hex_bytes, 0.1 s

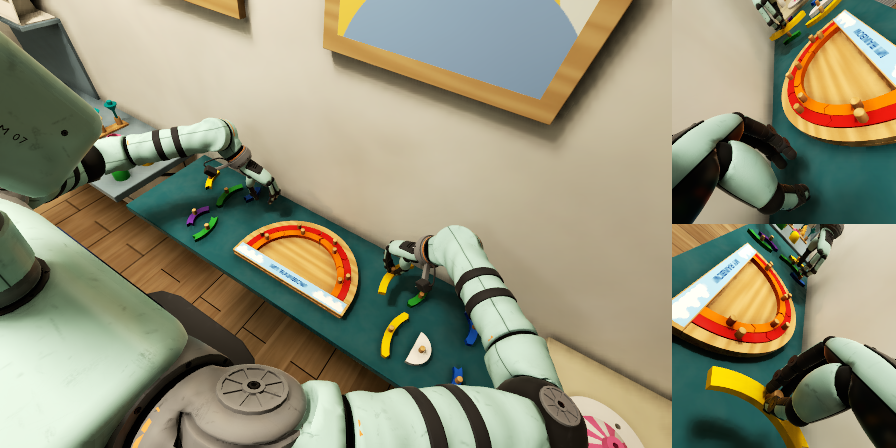R 184 624 404, 1 100 0, -66 1 75, 3, tips 13 31 105, 20 45 105, 5 48 105. L -152 639 628, 2 100 -4, -99 2 15, 26, tips 12 -20 104, 20 -58 105, 5 -59 105. Base. Camera 707, 6 76 65, 100 -8 0

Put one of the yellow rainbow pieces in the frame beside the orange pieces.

8AA9537F67F880E88AFFF80080080080080080080080080076494A7F07E57DD862AC9800800800800800800800800800800800800
